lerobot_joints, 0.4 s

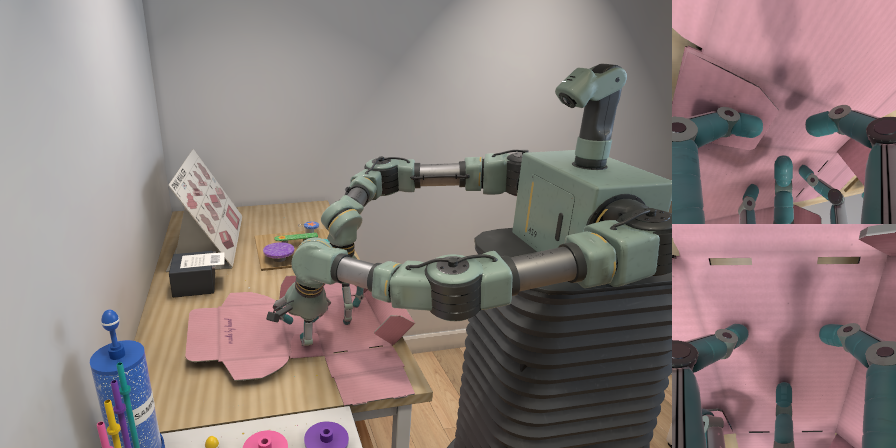R joints 86 27 -93 89 -125 102 58, 537 -123 17, -1 0 -100, -89 46 1, 75, tips 0 -45 146, 39 23 146, -40 23 146. L joints 81 5 -85 50 -109 80 -8, 646 -49 26, 9 -40 -91, 87 -40 27, 43, tips 0 30 133, 25 -15 132, -25 -15 132. Torso joints 305. Base. Camera 726 923 677, -15 -91 -38, -99 17 -1
{"right_j1.pos": 85.8, "right_j2.pos": 26.6, "right_j3.pos": -93.2, "right_j4.pos": 88.6, "right_j5.pos": -125.2, "right_j6.pos": 102.2, "right_j7.pos": 57.9, "right_grip.pos": 53, "right_thumb_x.pos": 0.0, "right_thumb_y.pos": -45.4, "right_thumb_z.pos": 146.4, "right_index_x.pos": 38.8, "right_index_y.pos": 22.7, "right_index_z.pos": 146.4, "right_middle_x.pos": -39.8, "right_middle_y.pos": 23.0, "right_middle_z.pos": 146.4, "left_j1.pos": 81.4, "left_j2.pos": 5.4, "left_j3.pos": -84.6, "left_j4.pos": 50.5, "left_j5.pos": -108.5, "left_j6.pos": 79.9, "left_j7.pos": -8.3, "left_grip.pos": 30, "left_thumb_x.pos": 0.0, "left_thumb_y.pos": 29.7, "left_thumb_z.pos": 132.9, "left_index_x.pos": 25.1, "left_index_y.pos": -14.7, "left_index_z.pos": 132.2, "left_middle_x.pos": -25.3, "left_middle_y.pos": -15.1, "left_middle_z.pos": 132.2, "t1.pos": 304.8, "forward.pos": 0.0, "left.pos": 0.0, "turn_left.pos": 0.0}

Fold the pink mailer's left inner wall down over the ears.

{"right_j1.pos": 85.2, "right_j2.pos": 26.9, "right_j3.pos": -93.3, "right_j4.pos": 89.0, "right_j5.pos": -125.8, "right_j6.pos": 101.5, "right_j7.pos": 58.6, "right_grip.pos": 55, "right_thumb_x.pos": 0.0, "right_thumb_y.pos": -45.4, "right_thumb_z.pos": 146.8, "right_index_x.pos": 42.8, "right_index_y.pos": 24.7, "right_index_z.pos": 147.5, "right_middle_x.pos": -41.0, "right_middle_y.pos": 22.0, "right_middle_z.pos": 147.4, "left_j1.pos": 85.4, "left_j2.pos": 17.3, "left_j3.pos": -84.9, "left_j4.pos": 73.9, "left_j5.pos": -112.0, "left_j6.pos": 81.3, "left_j7.pos": 4.7, "left_grip.pos": 30, "left_thumb_x.pos": 0.0, "left_thumb_y.pos": 29.6, "left_thumb_z.pos": 132.9, "left_index_x.pos": 25.6, "left_index_y.pos": -14.4, "left_index_z.pos": 132.4, "left_middle_x.pos": -25.3, "left_middle_y.pos": -15.2, "left_middle_z.pos": 132.1, "t1.pos": 304.6, "forward.pos": 0.1, "left.pos": -0.2, "turn_left.pos": 0.0}
